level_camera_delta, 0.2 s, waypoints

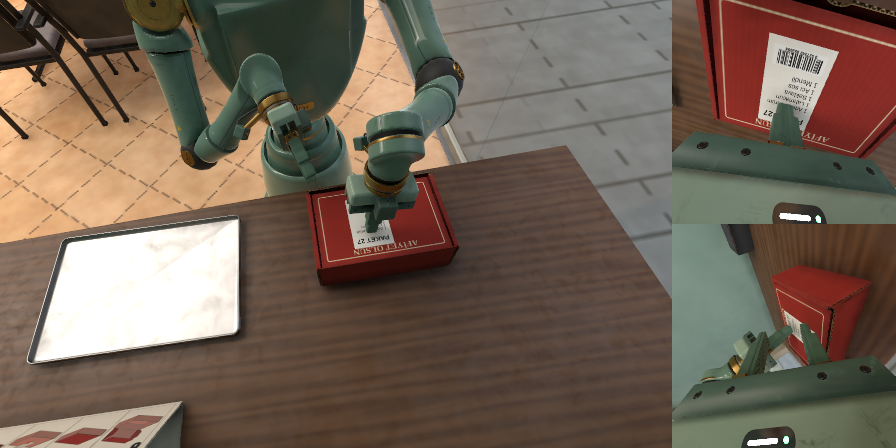R -77 525 417, 42 46 -79, -10 88 46, 44. L 39 576 329, -12 99 -9, 98 14 15, 0. Base. Camera 1482, -4 86 50, 100 5 0

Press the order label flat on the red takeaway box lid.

R473494491510505505508 L499502507500500500500 B500500500
